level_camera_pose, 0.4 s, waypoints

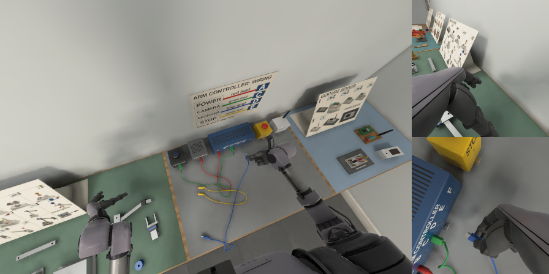R 254 789 231, -83 56 -5, 55 82 18, 4, tips 15 38 123, 21 56 125, 5 56 125, -12 43 56, -28 40 51. L -416 663 23, 11 79 60, 99 -15 2, 96, tips 15 12 123, 26 -105 124, 5 -106 125, -16 -106 122, -40 -102 103. Base. Head -18 65. Camera 1656, 0 91 42, 100 0 0
R564697308417556495555582518004t500500500i500500500m500500500r500500500l500500500 L396666256511579560599485502096t500500500i500500500m500500500r500500500l500500500 B500500500 E500500

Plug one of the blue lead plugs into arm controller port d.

R562698309415551490550585515000t504528488i499484493m500487494r500499500l500499500
